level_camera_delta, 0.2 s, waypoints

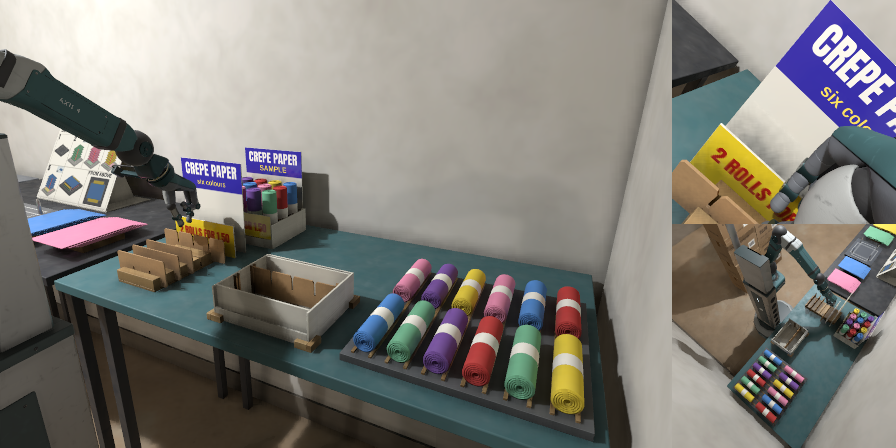R -384 337 1027, 2 100 6, 47 -6 88, 3, tips 15 33 124, 16 60 125, 6 44 74. Base. Camera 432, 0 32 95, 100 0 0

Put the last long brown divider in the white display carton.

R501505502501500500499t500500500i500501500m500500499
